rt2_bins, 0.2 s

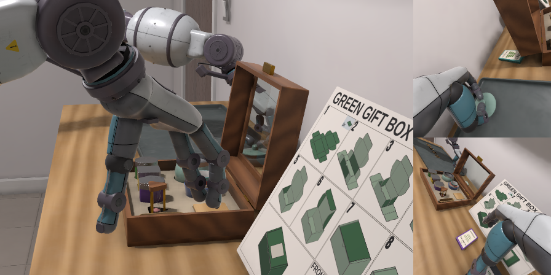R 647 -565 165, 0 0 -100, 85 53 0, 119, tips 21 -14 152, 30 130 154, 6 130 155. L 956 142 26, 0 0 -100, -72 70 0, 2, tips 24 -41 134, 28 -70 136, 9 -56 78. Base. Camera 582 -1235 423, 17 95 -26, 98 -17 1

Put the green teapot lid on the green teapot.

0 128 128 128 128 128 128 0 128 128 128 128 128 128 128 128 128 128 128 131 128 128 128 255 128 128 128 128 128 128 128 128 128 128 128 128
